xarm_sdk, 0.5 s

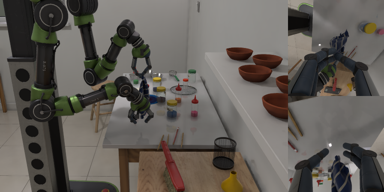R 392 -42 80, -3 43 -90, -100 2 4, 35, tips 0 -27 145, 12 26 146, -12 25 147. L 388 77 270, 1 -10 -100, 98 22 -1, 0, tips 0 4 141, 12 -7 145, -12 -6 145. Base. Camera 507 -1347 728, -7 93 -37, 100 7 -1
right.set_servo_cartesian([392.1, -41.7, 79.6, 177.4, 25.3, -92.2])
right.set_gripper_position(237)
right.move_thumb(0.0, -26.8, 145.3)
right.move_index(11.5, 25.6, 146.4)
right.move_middle(-11.5, 25.4, 146.6)
left.set_servo_cartesian([388.1, 76.8, 270.5, -179.2, 5.6, 102.7])
left.set_gripper_position(0)
left.move_thumb(0.0, 4.0, 141.2)
left.move_index(11.5, -7.3, 144.7)
left.move_middle(-11.5, -6.4, 144.6)
base.move(0.0, 0.0, 0.0)

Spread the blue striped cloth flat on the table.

right.set_servo_cartesian([397.4, -3.7, 63.5, 177.3, 33.7, -90.2])
right.set_gripper_position(235)
right.move_thumb(0.0, -26.9, 145.3)
right.move_index(11.5, 25.8, 146.4)
right.move_middle(-11.5, 25.5, 146.6)
left.set_servo_cartesian([388.3, 76.7, 270.4, -179.2, 5.6, 102.7])
left.move_thumb(0.0, -8.7, 134.8)
left.move_index(11.5, 5.6, 138.7)
left.move_middle(-11.5, 6.4, 138.3)
base.move(0.0, -0.1, 0.0)
